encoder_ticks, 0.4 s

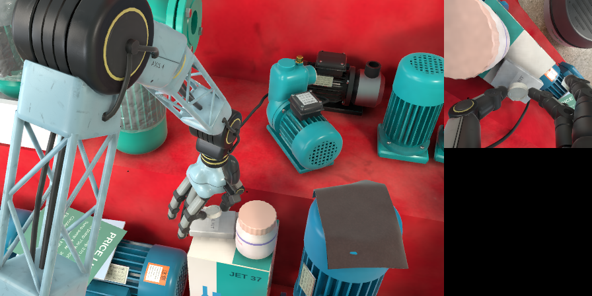R joints 17 23 2 121 4 34 -147, 598 -127 25, 5 4 -100, -64 77 0, 36, tips 0 -31 176, 30 93 176, 0 28 178, -30 93 176. Torso joints 248. Camera -143 -318 906, 73 17 -67, 23 -97 0
2240,2312,2076,3424,2089,2430,371,36,0,-31,176,30,93,176,0,28,178,-30,93,176,248

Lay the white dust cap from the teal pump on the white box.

2242,2318,2078,3423,2088,2426,367,21,0,-25,175,30,94,176,0,19,176,-30,94,176,248
